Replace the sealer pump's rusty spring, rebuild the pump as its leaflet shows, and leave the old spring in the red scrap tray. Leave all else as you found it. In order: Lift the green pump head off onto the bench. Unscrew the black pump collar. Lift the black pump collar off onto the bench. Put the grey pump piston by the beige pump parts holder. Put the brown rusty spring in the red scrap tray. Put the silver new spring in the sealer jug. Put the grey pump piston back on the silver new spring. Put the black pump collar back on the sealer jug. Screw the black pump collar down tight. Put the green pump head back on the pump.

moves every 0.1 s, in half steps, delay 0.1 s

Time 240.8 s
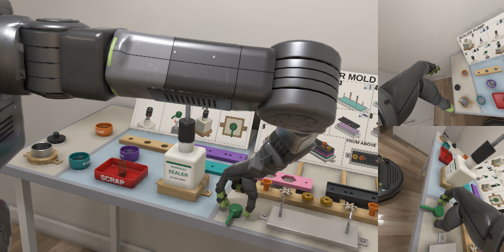C521 R533623442500600500424500565046t515516624i523577625m506578626r490540566l479539560e535530368 L421510505499600499498499400096t515512623i521394624m504394625r487393622l472396602e360509465

hold
Rt500505500i500495500m500494499
hold
Rt500505500i500495500m500494500
Rt500504500i500495500m500495500
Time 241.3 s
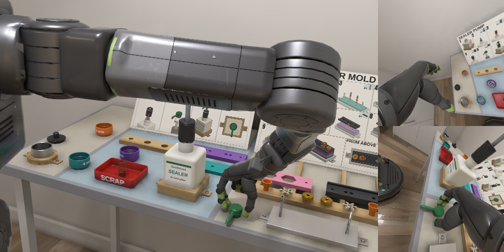C521 R533623442500600500424500565036t515521624i523572625m506572625r490540566l479539560e535530368 L421510505499600499498499400096t515512623i521394624m504394625r487393622l472396602e360509465

Rt500503500i500495500m500495500
Rt500503500i500495500m500495500
Rt500504500i500495500m500495500
Ri500495500m500495500
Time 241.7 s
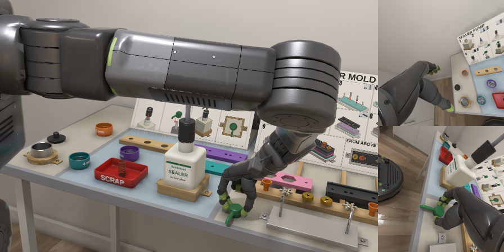C521 R533622442500600500424500565027t515524624i524566626m506566626r490540566l479539560e535530368 L421510505499600499498499400096t515512623i521394624m504394625r487393622l472396602e360509465

Rt500501500i500499500m500499500
Rt501515496i499494498m500494497r500500499l500500499
Rt502529490i498487495m499488494r500500497l500500497
Rt504538485i498482493m499483492l501500497
Rt504536485m499483492r500500497
